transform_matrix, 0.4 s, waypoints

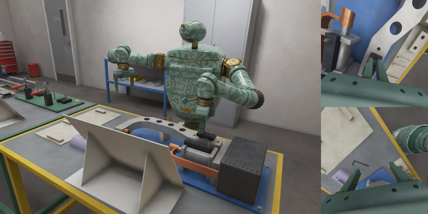R 418 -302 207, 0 0 -100, -87 50 0, 84. L 551 214 128, 0 0 -100, -99 -12 0, 11. Base. Camera 1356 418 545, -83 -43 -36, -46 89 2
right matrix: -0.500 -0.866 0.002 0.418 -0.866 0.500 0.000 -0.302 -0.001 -0.002 -1.000 0.207; gripper: 0.084
left matrix: 0.117 -0.993 0.002 0.551 -0.993 -0.117 -0.002 0.214 0.003 -0.002 -1.000 0.128; gripper: 0.011
base: 0.000 0.000 0.000

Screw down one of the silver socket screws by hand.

right matrix: -0.500 -0.866 0.002 0.418 -0.866 0.500 0.000 -0.301 -0.001 -0.001 -1.000 0.206
left matrix: 0.107 -0.994 0.001 0.552 -0.994 -0.107 -0.001 0.214 0.001 -0.001 -1.000 0.128; gripper: 0.000
